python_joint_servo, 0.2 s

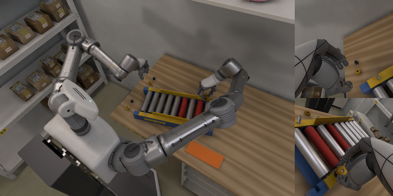R joints 87 50 -107 49 -31 92 53, 669 -256 97, 0 1 -100, -66 75 1, 18, tips 16 33 134, 26 67 135, 6 67 135, -11 45 62. L joints 92 55 -82 136 62 -97 118, 560 109 180, 0 1 -100, -95 -31 0, 39, tips 14 -23 134, 26 -77 135, 7 -78 136, -11 -43 71. Torso joints 630. Base. Camera -41 -505 1103, 41 43 -80, 59 -80 -12
right.servo_j([1.521, 0.869, -1.861, 0.857, -0.535, 1.601, 0.933])
right.gripper.move(0.018)
right.move_thumb(0.016, 0.033, 0.134)
right.move_index(0.026, 0.067, 0.135)
right.move_middle(0.006, 0.067, 0.135)
right.move_ring(-0.011, 0.045, 0.062)
left.servo_j([1.599, 0.964, -1.424, 2.378, 1.086, -1.686, 2.065])
left.gripper.move(0.039)
left.move_thumb(0.014, -0.023, 0.134)
left.move_index(0.026, -0.077, 0.135)
left.move_middle(0.007, -0.078, 0.136)
left.move_ring(-0.011, -0.043, 0.071)
torso.move(0.630)
base.move(0.000, 0.000, 0.000)

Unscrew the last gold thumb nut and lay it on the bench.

right.servo_j([1.547, 0.756, -1.902, 0.711, -0.642, 1.801, 0.622])
right.gripper.move(0.003)
right.move_thumb(0.018, 0.060, 0.123)
right.move_index(0.023, 0.052, 0.129)
right.move_middle(0.006, 0.053, 0.129)
right.move_ring(-0.011, 0.045, 0.061)
